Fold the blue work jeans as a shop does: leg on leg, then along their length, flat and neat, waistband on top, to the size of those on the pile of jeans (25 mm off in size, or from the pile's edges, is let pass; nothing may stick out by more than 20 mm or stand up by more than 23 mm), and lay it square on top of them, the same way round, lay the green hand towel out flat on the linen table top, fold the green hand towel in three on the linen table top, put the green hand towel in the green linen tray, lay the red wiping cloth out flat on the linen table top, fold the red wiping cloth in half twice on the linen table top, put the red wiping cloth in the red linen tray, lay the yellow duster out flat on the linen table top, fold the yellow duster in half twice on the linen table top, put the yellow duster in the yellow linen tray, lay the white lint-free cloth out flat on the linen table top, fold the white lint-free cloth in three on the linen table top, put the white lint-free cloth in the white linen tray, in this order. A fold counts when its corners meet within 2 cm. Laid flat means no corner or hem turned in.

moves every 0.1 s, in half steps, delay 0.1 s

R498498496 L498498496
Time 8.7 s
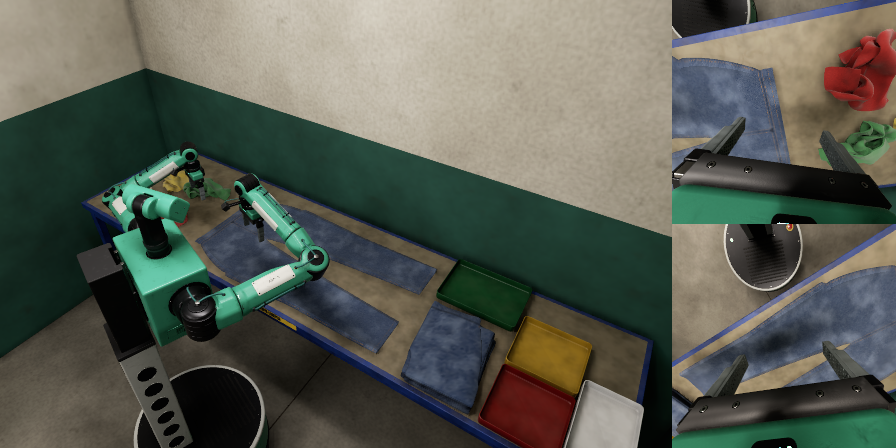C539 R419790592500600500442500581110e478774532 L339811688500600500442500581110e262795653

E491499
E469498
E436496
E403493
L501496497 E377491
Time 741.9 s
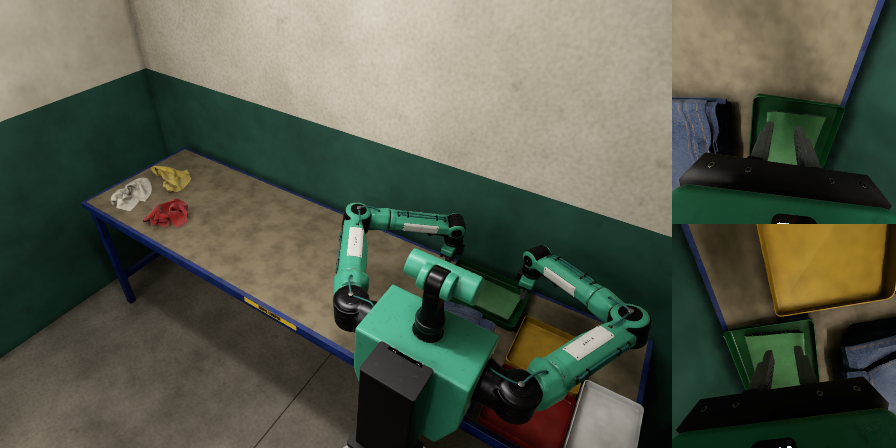C539 R675827545507599512443514419030e699757451 L613828588508599511557486581030e516763577

hold
hold
hold
hold
hold
B500503500
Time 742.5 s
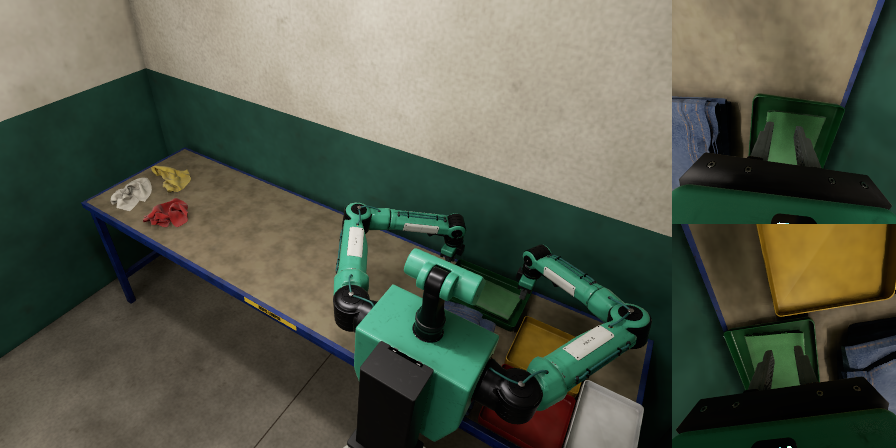C539 R675827545507599511443514419030e699757451 L613828588508599511557486581030e516763577

B499507500
B499512500
B499515500
B498519500
B498522500
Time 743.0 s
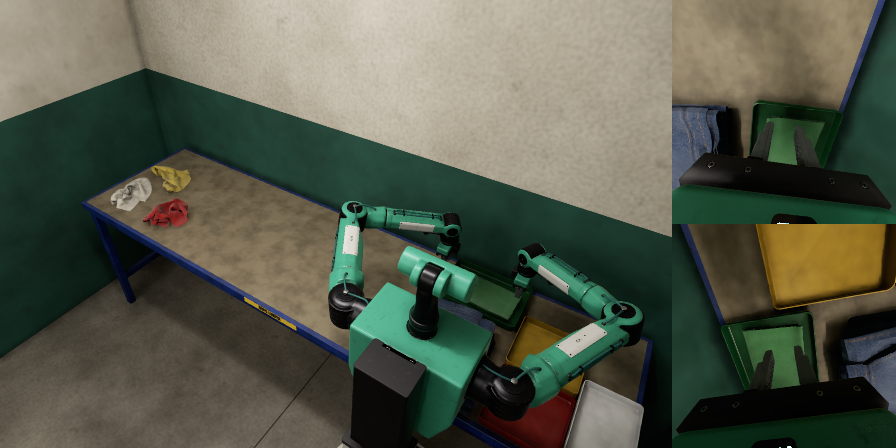C539 R670827548507599511443514419030e695757453 L609828591508599511557486581030e513763580

B498526500
B497530500
B496533500
B496536500
B497539501
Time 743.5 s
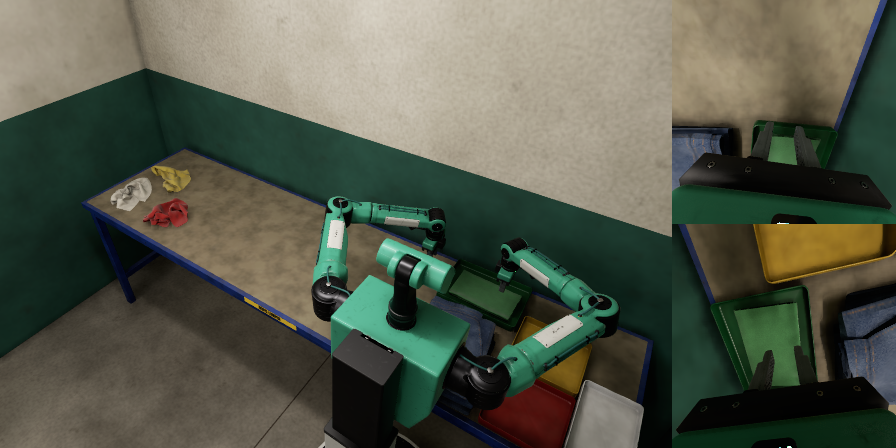C539 R657827556507599511443514419030e682757461 L595828598507599511557486581030e500763587

B496543501
B496546500
B495549500
B495553500
B495555500
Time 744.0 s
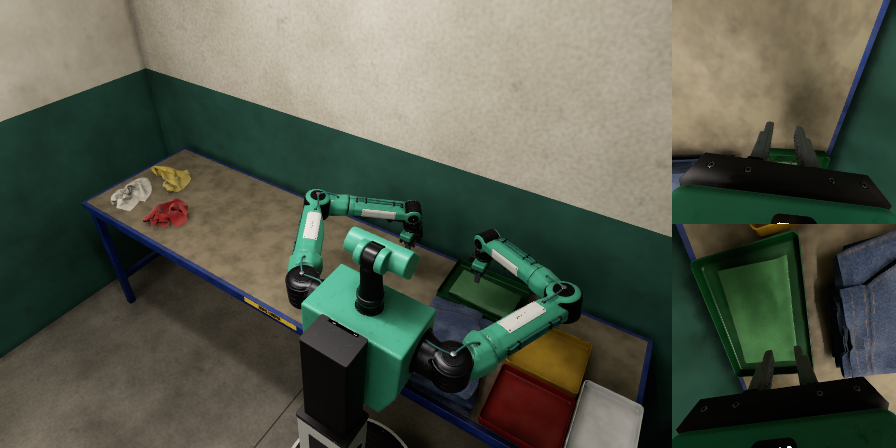C539 R635827568507599511444514419030e662757473 L574828611507599511557486581030e479763599

B495557501
B494559501
B494562500
B494565500
B494566500
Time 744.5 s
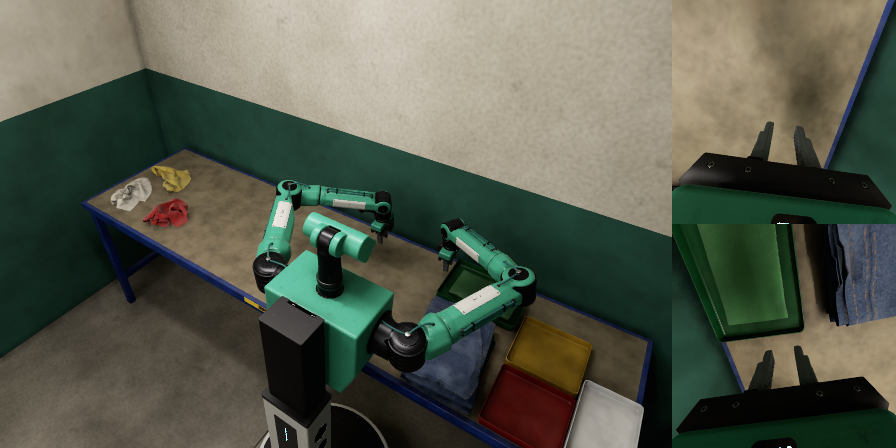C539 R610827583507599511444514419030e634757489 L548828625507599511557486581030e451763615

B493568501
B493570501
B493571500
B494572500
B493573501
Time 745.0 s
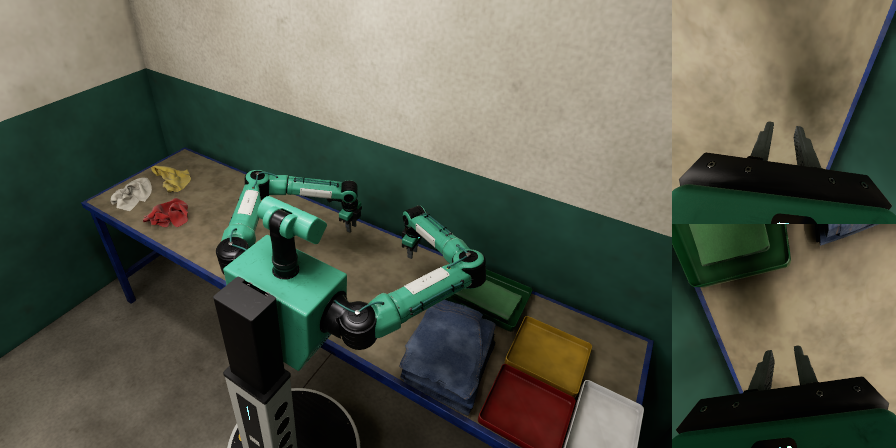C539 R574827603507599511444514418030e602757507 L512828646508599511557486581030e419763633

B493574501
B493576500
B493576500
B492576501
B493576501
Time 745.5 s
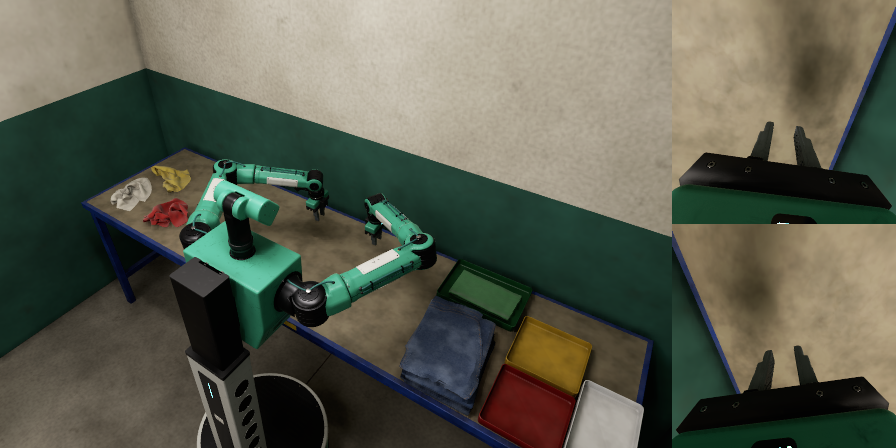C539 R538827624507599511444514418030e566757528 L476828666508599511556486581030e383763653

B493576500
B493575500
B493576501
B493576500
B493574500
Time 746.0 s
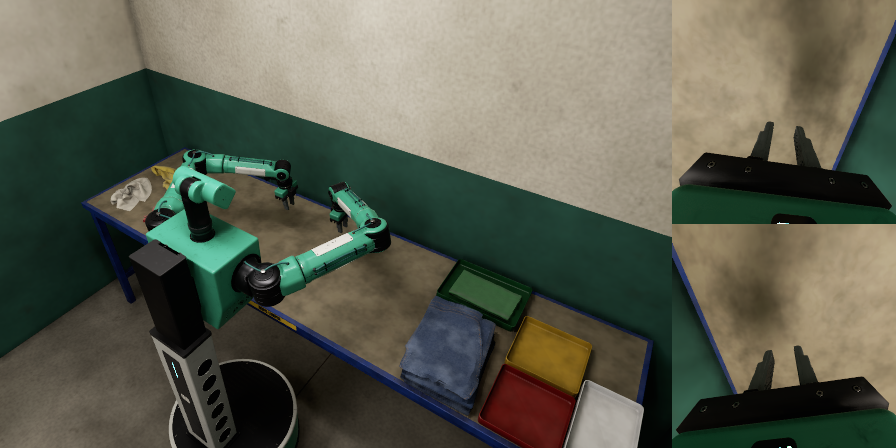C539 R502827645507599511444514418030e530757549 L440828687508599511556486582030e347763674

B493574501
B493572501
B493572500
B493569500
B494567501
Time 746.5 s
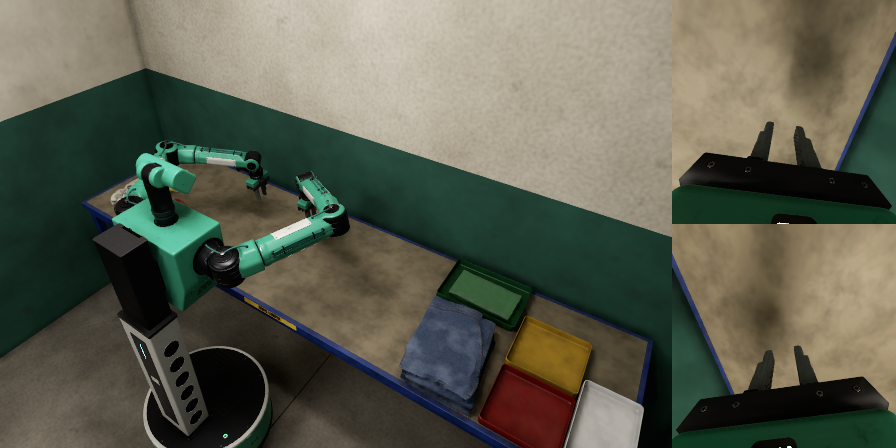C539 R467827664507599511444514418030e496757568 L405828706508599511556486582030e312763693

B494567500
B494564500
B494562500
B494560501
B494556501
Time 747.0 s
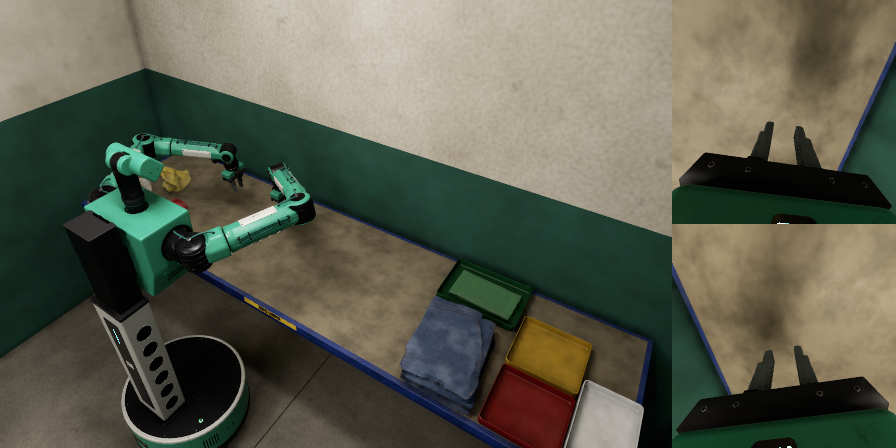C539 R437827682507599511444514418030e465757586 L375828724508599511556486582030e281763711

B495554500
B496551500
B496549500
B495545500
B496542500
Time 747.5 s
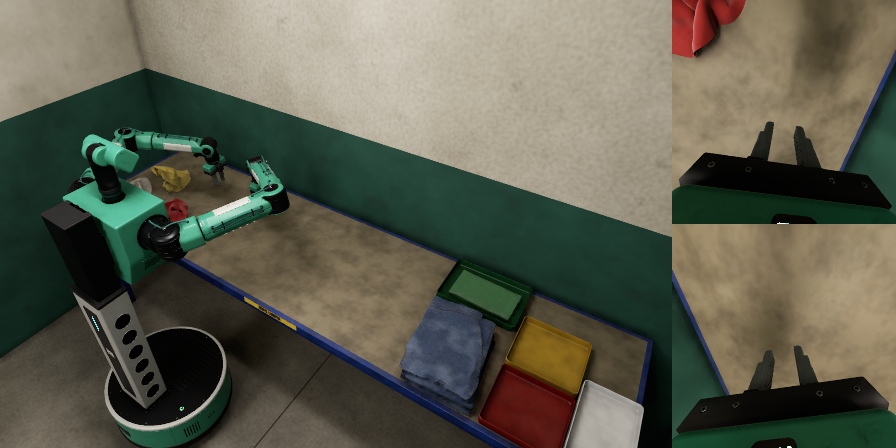C539 R414827695507599511444514418030e440757601 L352828737508599511556486582030e255763725

R499498496 L499496496 B496539501
B497536500
B497533500
B497529500
B497525500
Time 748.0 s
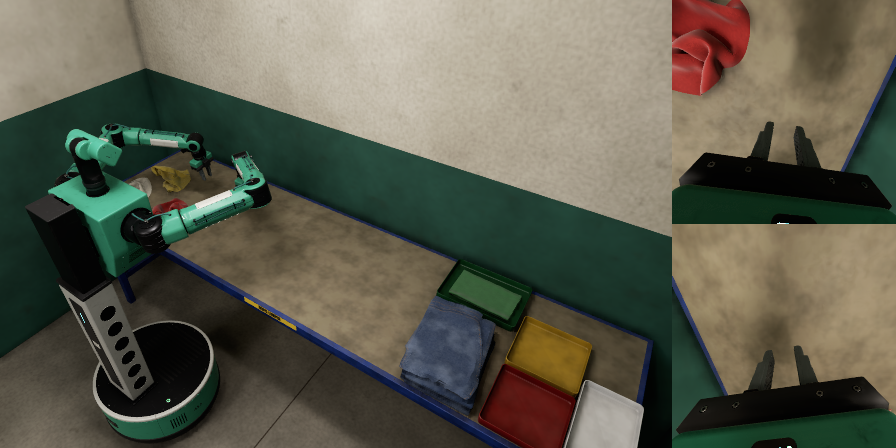C539 R395827706507599511444514418030e421757611 L332828748508599511556486582030e237763735

B498522500
B499518500
B499514500
B499510500
B499506500
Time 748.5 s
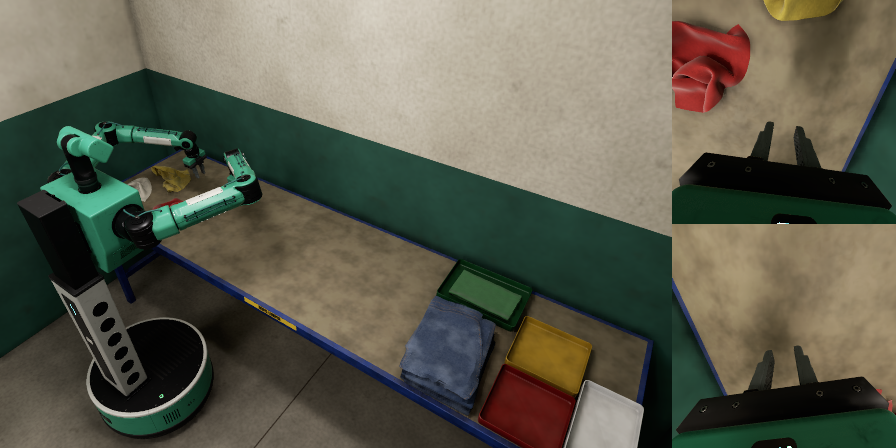C539 R386827711507599511444514418030e412757616 L324828753508599511556486582030e227763741

B499503500
hold
hold
hold
hold
hold
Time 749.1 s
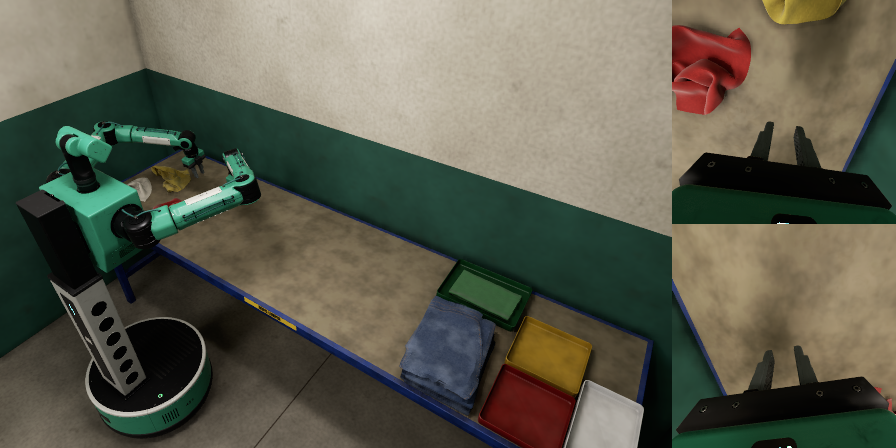C539 R385827711507599512444514418030e410757617 L323828753507599511556486582030e226763741

R502496482505500507500 L493504483500500500504
R505494465510502515500 L486510466498500501500
R510490447515502521500 L482514449497500502500
R511488439518502526500 L479516442497500502500
R513488435518502529500 L475520439497500502500
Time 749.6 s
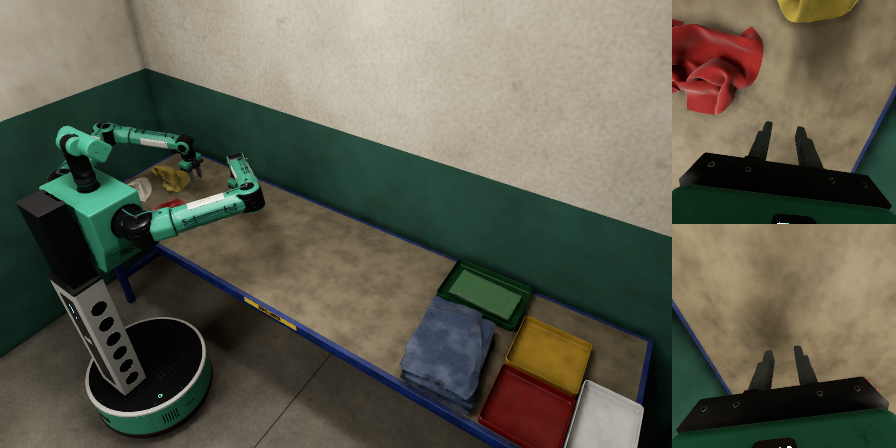C539 R386826703496598520442514420030e415759606 L320831745507599510556488582034e224764741

R512488436518502529500 L475522439495500503505e493504500
R511488439518502526500e520524399 L475522439e496506501
R512488436517502527500e514522400 L477518438497500502500e496510501
R513484438518502529500e506522401 L474520438495500503500e496512501
R510488437518502529500 L473522441495502503505e496514501
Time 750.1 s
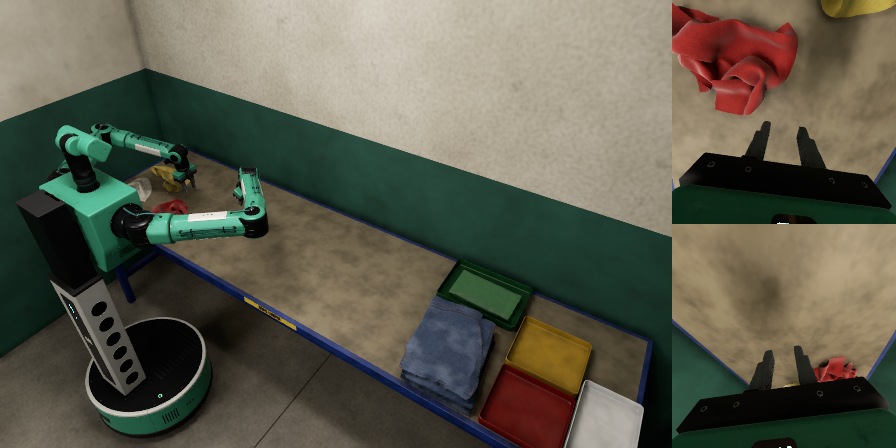C539 R390823686472589536437511423030e422766577 L314836729504600507556492582039e221765742

R511484439519502528500 L475522442497502502500e500514500
R510484437519502528500 L477524443496500501500e501514502
R512488436517502527500 L477534446494500502500e504520499
R514486436517502527500 L477538450495500503500
R514486436517502527500 L481544455
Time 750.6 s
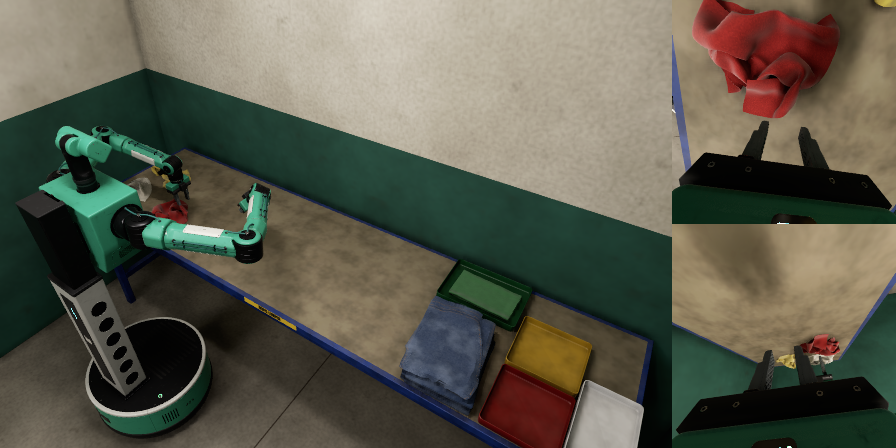C539 R394820669452571551433507426030e421771550 L308844714502600503557496582044e220769742

R513484435518502529500 L483548461497500502505
R512482436519502528500 L482554464
R512482440518502526500 L486554469498500501496
R510486452513502523500 L487544475498500501500
R508492463510502518500 L490530482
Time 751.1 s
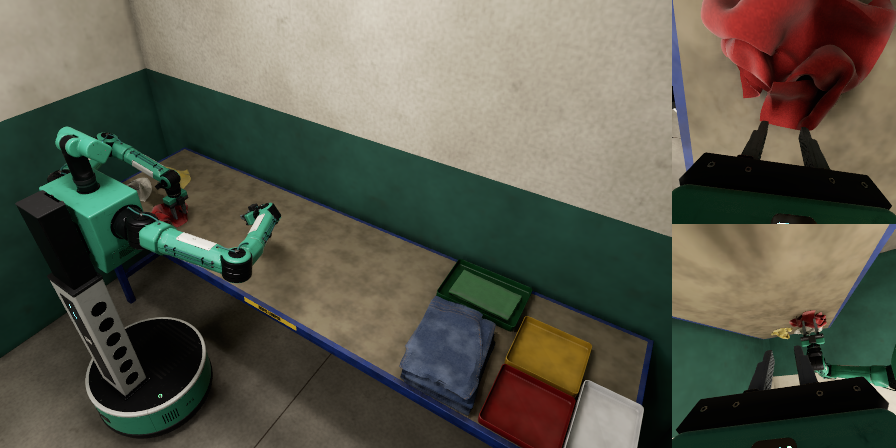C539 R398816654439550561430502428030e414773530 L304857705500600501557499582045e222777741

R502494482506500508500 L493516490
R498496494
hold
hold
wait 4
R494498502 L497500502
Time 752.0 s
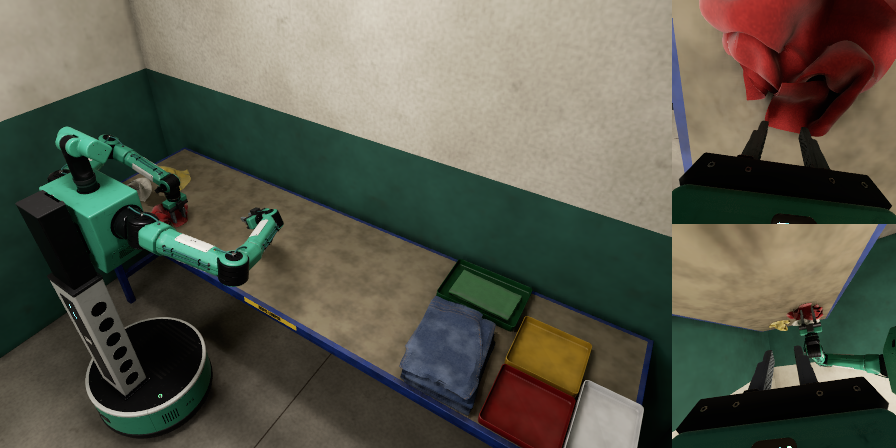C539 R399815649436542564430500429030e412773525 L303861702500600501557500582045e223780741

hold
L496498501
hold
hold
L497514499
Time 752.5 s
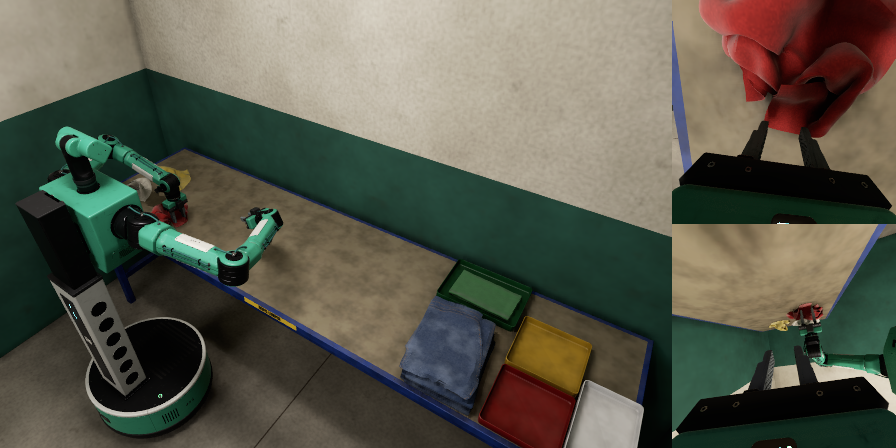C539 R399815649436542564430500429030e412773525 L303861703500600501557500582045e222780741

L497528499
L497526499
L498514501
L498508501
L497506499e504498499
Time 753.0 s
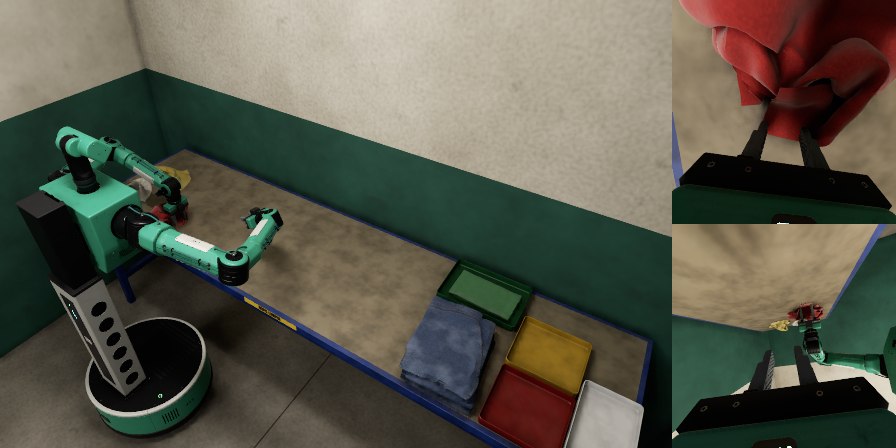C539 R399815649436542564430500429030e412773525 L303866703500600500557500582045e223783741

L496506498
L497504499
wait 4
L497504499
hold
hold
hold
L497504499500500500495
